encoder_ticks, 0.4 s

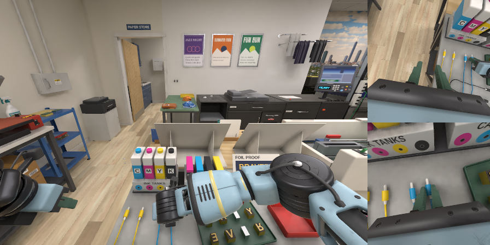R joints 110 3 -113 92 58 -66 95, 515 52 16, 49 6 -87, 12 -99 0, 13. L joints 118 79 -85 139 -105 83 -119, 413 321 204, 50 0 -87, 0 -100 -1, 33. Torso joints 463. Base. Head 0 22. Camera 170 0 538, 93 0 -38, 0 -100 0
3301,2086,766,3099,2703,1292,3126,13,3393,2942,1078,3630,854,2991,694,33,463,0,0,2048,2048,2301

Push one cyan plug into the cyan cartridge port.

3316,2096,778,3113,2717,1282,3117,0,3393,2942,1078,3630,854,2991,694,33,463,0,0,2048,2048,2299
